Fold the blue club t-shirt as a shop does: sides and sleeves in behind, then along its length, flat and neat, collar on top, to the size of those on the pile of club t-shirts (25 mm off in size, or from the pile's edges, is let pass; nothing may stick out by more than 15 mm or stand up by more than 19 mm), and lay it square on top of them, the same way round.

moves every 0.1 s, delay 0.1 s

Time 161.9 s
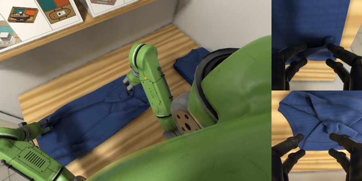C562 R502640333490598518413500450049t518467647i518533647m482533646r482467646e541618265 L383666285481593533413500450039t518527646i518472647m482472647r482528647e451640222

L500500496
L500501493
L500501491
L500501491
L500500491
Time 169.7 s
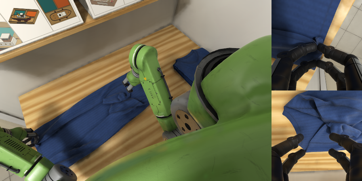C562 R502640333490598518413500450049t518467647i518533647m482533646r482467646e541619265 L374669271500600500443500418000t519508643i518493643m482496642r482505642e435632231

hold
Lm500529481
hold
L501499500t500483491i500527484m500524486r500476486
L502499501t500485493i500523488m500520489r500480489
L503499503t500487494i500520490m500517491r500482491
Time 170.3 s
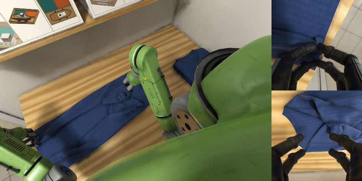C562 R502640333490598518413500450049t518467647i518533647m482533646r482467646e541619265 L374669271500600500442500418000t519508643i518493643m482496643r482506643e435632232

L504499503t500495498i500509496m500506497r500493497
L503499503t500507501i500493501m500491502r500508502e502496500
L503499503t500512503i500487503m500485504r500514504
L504500503i500487503m500488503r500512503
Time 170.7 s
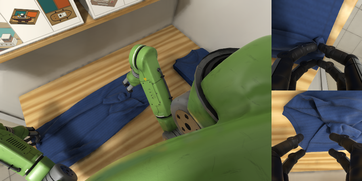C562 R502641333490598518413500450049t518467647i518533647m482533646r482467646e541620265 L375669272500600500442500418001t519509644i518493644m482494643r482507643e435632232

L504500503t500511502i500487502m500487502r500512502
L503499502t500506500
L501499501i500496500
hold
